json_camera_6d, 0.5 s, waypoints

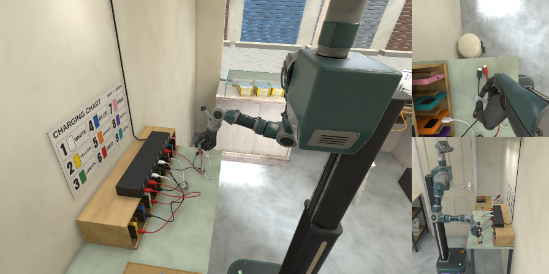R -49 61 1133, -71 70 -9, 32 43 84, 2, tips 18 34 106, 18 57 108, 7 45 63, -11 43 56, -22 42 51. Base. Camera 731, 3 -84 -54
{"arm": {"position": [-0.049, 0.061, 1.133], "rotation": [-0.632, -0.565, 0.531, 0.320, 0.434, 0.842], "gripper": 0.002, "thumb": [0.018, 0.034, 0.106], "index": [0.018, 0.057, 0.108], "middle": [0.007, 0.045, 0.063], "ring": [-0.011, 0.043, 0.056], "little": [-0.022, 0.042, 0.051]}, "base": [0.000, 0.000, 0.000]}

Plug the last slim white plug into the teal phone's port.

{"arm": {"position": [-0.111, 0.067, 1.136], "rotation": [-0.762, -0.267, 0.590, 0.167, 0.800, 0.577], "gripper": 0.000, "thumb": [0.019, 0.040, 0.103], "index": [0.019, 0.051, 0.104], "middle": [0.007, 0.045, 0.063], "ring": [-0.010, 0.043, 0.057], "little": [-0.022, 0.041, 0.052]}, "base": [0.000, 0.000, 0.000]}
